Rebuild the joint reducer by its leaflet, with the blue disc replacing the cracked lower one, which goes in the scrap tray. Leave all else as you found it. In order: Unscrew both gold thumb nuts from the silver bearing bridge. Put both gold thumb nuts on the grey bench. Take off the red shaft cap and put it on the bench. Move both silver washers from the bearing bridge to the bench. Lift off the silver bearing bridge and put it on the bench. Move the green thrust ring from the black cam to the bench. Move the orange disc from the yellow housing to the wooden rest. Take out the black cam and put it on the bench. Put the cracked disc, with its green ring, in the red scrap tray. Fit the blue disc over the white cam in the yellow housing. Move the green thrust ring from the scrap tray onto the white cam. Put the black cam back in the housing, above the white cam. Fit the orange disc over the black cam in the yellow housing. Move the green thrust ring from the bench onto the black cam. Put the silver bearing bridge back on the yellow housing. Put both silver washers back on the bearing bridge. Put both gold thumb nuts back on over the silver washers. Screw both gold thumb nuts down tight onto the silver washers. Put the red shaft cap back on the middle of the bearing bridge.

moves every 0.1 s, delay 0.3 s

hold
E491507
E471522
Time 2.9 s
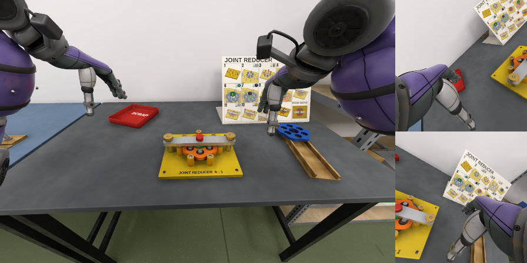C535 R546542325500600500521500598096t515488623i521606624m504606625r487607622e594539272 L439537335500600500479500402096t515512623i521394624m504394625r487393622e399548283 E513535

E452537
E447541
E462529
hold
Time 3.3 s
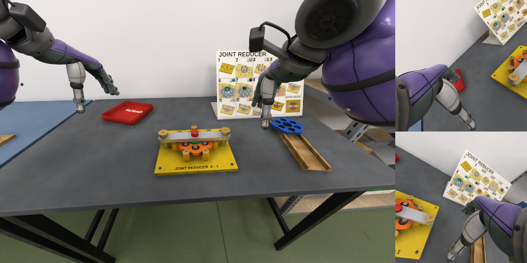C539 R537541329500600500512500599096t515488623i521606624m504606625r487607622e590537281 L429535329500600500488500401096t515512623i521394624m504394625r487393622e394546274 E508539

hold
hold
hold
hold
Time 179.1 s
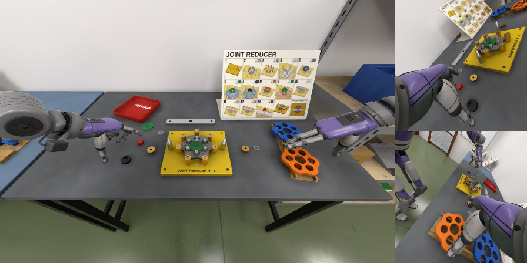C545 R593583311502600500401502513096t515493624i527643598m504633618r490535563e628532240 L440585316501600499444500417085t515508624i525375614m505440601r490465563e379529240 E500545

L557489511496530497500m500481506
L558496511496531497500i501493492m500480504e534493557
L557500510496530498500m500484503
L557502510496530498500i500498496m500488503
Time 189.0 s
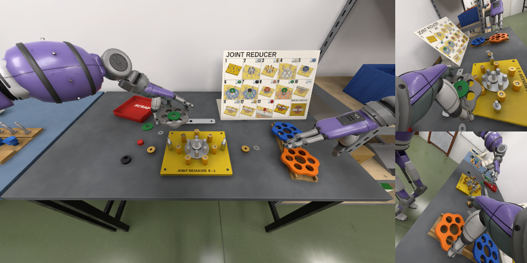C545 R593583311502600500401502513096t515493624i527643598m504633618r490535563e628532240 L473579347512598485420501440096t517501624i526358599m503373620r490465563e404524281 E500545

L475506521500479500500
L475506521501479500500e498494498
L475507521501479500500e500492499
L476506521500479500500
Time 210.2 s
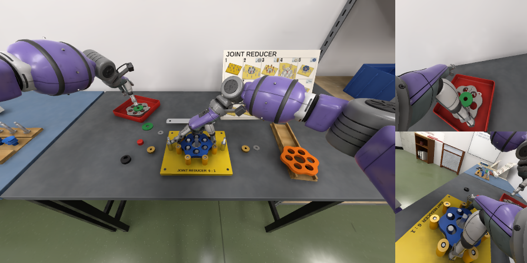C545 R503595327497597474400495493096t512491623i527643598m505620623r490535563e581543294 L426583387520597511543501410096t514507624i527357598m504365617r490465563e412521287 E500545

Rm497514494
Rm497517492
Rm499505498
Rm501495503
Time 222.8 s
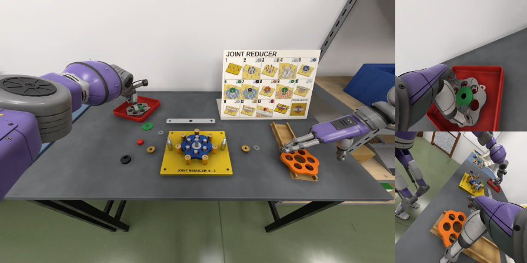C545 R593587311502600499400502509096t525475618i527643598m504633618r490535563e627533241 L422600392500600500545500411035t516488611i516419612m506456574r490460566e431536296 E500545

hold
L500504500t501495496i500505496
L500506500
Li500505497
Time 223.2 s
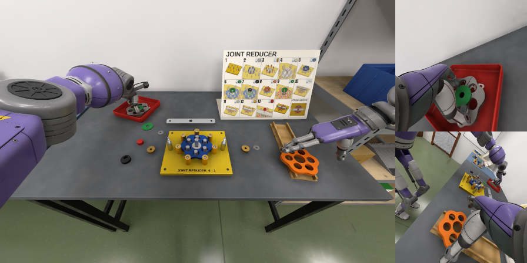C545 R593587312502600499400502509096t525475618i527643598m504633618r490535563e627533242 L422601392500600500545500411035t515487611i516419612m506456574r490460566e431536296 E500545

Lt501497499i501503499
Li500501500m500500499
Lt500496499i500503499m500500497r500500498
Lr500500497
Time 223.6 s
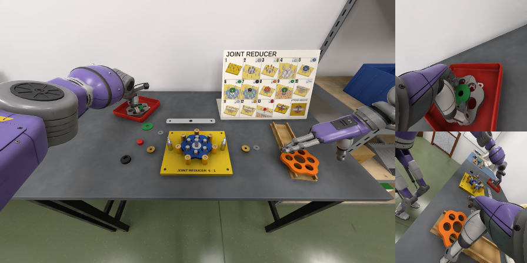C545 R593587311502600499400502509096t525475618i527643598m504633618r490535563e627533242 L422602392500600500545500411028t516483607i516423608m506456574r490460566e432537296 E500545

Lt501495499i501504498m500500497
L500501500m500500497r500500497
L500500500m500500497r500500497
L499498500
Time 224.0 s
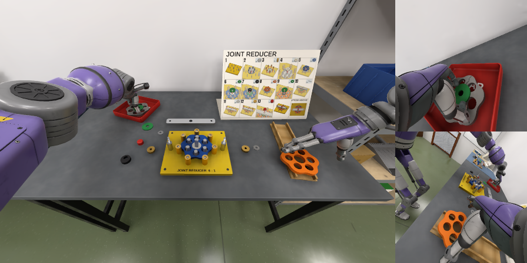C545 R593587312502600499400502509096t525475618i527643598m504633618r490535563e627533242 L422602392500600500545500411027t516482606i516423607m506456571r490460563e432537296 E500545

L499496500t500495499i501505499m500500497r500499497
L500494500
L500493500
L500489500m500500497r500499498
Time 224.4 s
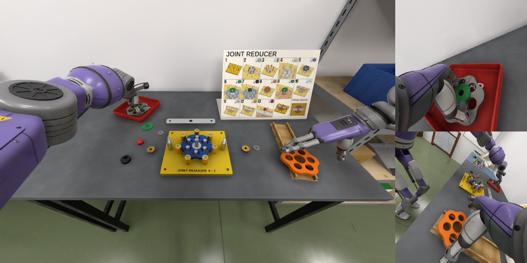C545 R593587311502600499400502509096t525475618i527643598m504633618r490535563e627533241 L422601392500600500545500411027t517481606i516423607m506456568r490459560e431536296 E500545

L500484500e498487501
L500482500
L500484500m500499498r500499499
L500493499499500500500
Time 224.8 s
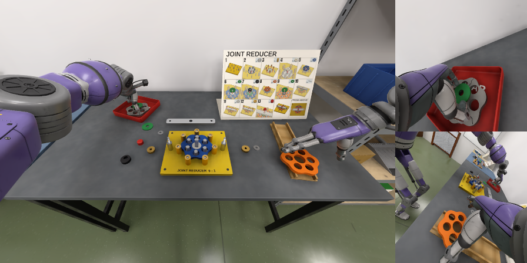C545 R593587312502600499400502509096t525475618i527643598m504633618r490535563e627533241 L422597392500600500545500411027t517481606i517423607m506456564r490458557e430533296 E500545

hold
hold
hold
hold
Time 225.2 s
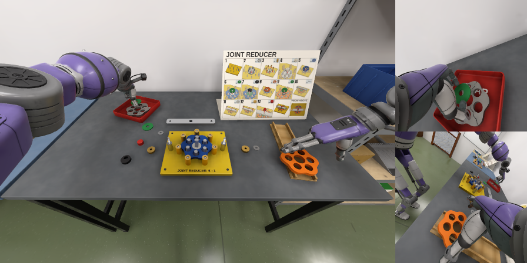C545 R593588312502600499400502509096t525475618i527643598m504633618r490535563e627533242 L422593392500600500545500411027t517481606i517423607m506455563r490457556e430531296 E500545

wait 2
L505499497500502500500
L510497492500504500500
L518496484500507500500
L526495476500510500500
L534492469500513500500e471480485
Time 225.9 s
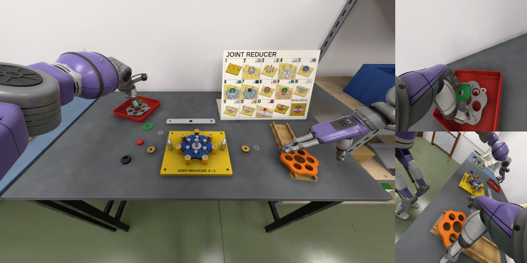C545 R593588312502600499400502509096t525475618i527643598m504633618r490535563e627533242 L424592390500600500542500409027t517481606i517423607m506455563r490457556e427528294 E500545

Re500500500 L539490465500514499500e474482484
L541490464500515499500e480484486
L541492463499515500500e486484488
L540491463499515500500
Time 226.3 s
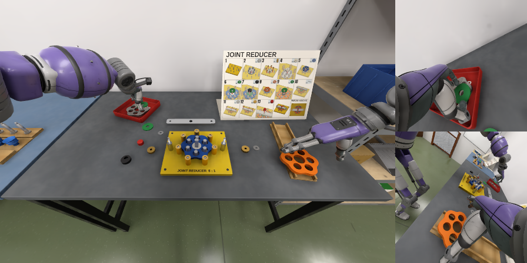C545 R593588312502600499400502509096t525475618i527643598m504633618r490535563e627533242 L438590378500600501526501403027t517481606i517423607m506455563r490457556e415520288 E500545

L542490461499516500500
L541491463499516499500
L540493465499515499500e500490497
L541494465499515500500
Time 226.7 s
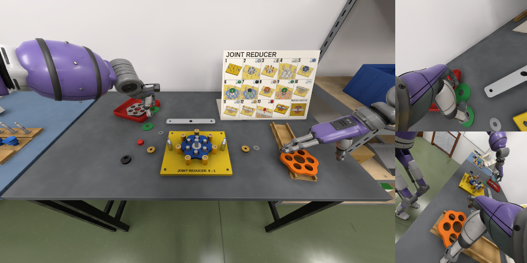C545 R593588312502600499400502509096t525475618i527643598m504633618r490535563e627533242 L456585362499600501503501400027t517481606i517423607m506455563r490457556e410513283 E500545

L543494464499516500500
L542495465499515500500
L540495465499515500500e509494504
L540498465499516500500e511493505
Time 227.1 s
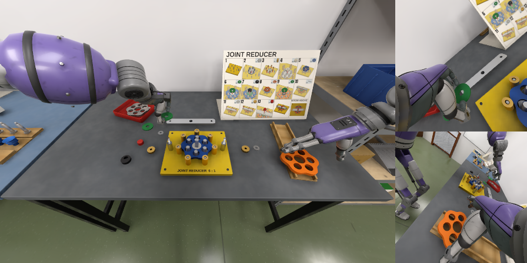C545 R593587312502600499400502509096t525475618i527643598m504633618r490535563e627533242 L474583347500600500481500402027t517481606i517423607m506455563r490457556e410510282 E500545

L539502467500515499500e513496507
L534506471500513499500
L525509478499510500500
L516510487
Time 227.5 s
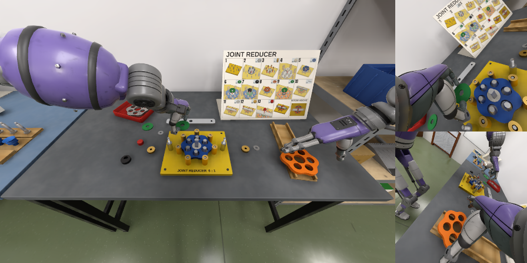C545 R593587312502600499400502509096t525475618i527643598m504633618r490535563e627533242 L491582333500600501459500409027t517481606i517423607m506455563r490457556e415507285 E500545

L509509493
L503506497500500499500
hold
hold
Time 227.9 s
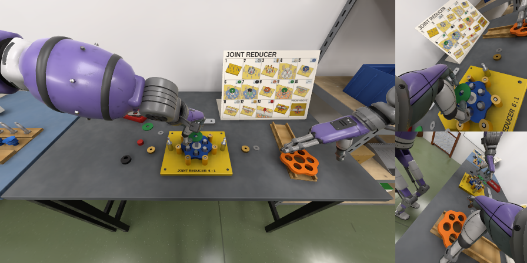C545 R593588312502600499400502509096t525475618i527643598m504633618r490535563e627533242 L499586326499600500451500413027t517481606i517423607m506455563r490457556e419509288 E500545

hold
hold
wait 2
L501501500
L501503500
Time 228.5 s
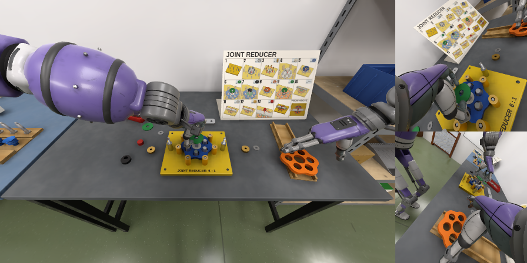C545 R593588312502600499400502509096t525475618i527643598m504633618r490535563e627533242 L499586326500600500451500413027t517481606i517423607m506455563r490457556e419510288 E500545

L501504500
L501504501
L501504501
hold
L500503500
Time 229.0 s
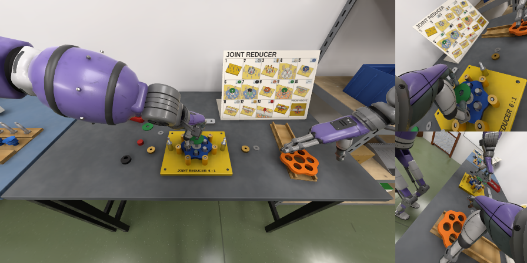C545 R593588312502600499400502509096t525475618i527643598m504633618r490535563e627533242 L500588326500600500451500413027t517481606i517423607m506455563r490457556e419511288 E500545

L500504500
L500505500
L500505501
L500506501
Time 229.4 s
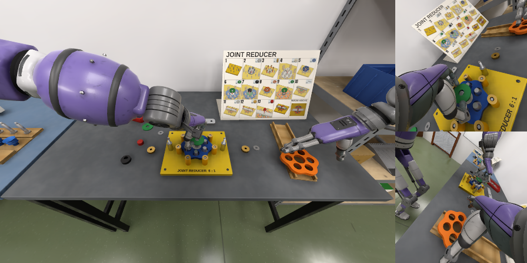C545 R593588312502600499400502509096t525475618i527643598m504633618r490535563e627533242 L500589326500600500451500413027t516481606i517423607m506455563r490457556e419512289 E500545

L500507501
L500509501
L500510500
L501511500e502502502
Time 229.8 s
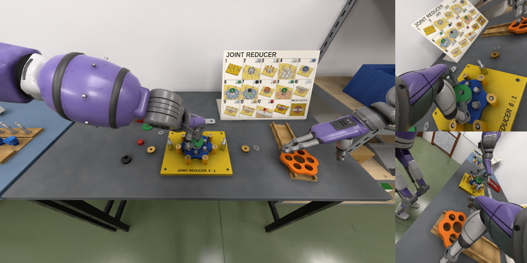C545 R593588312502600499400502509096t525475618i527643598m504633618r490535563e627533242 L500590326500600500451500413027t516481606i517424607m506455563r490457556e419513289 E500545

L500506500t500498500i500503500r500500499e502500501
L500503500t500498500
Li500502500
Lt500497500i500503500
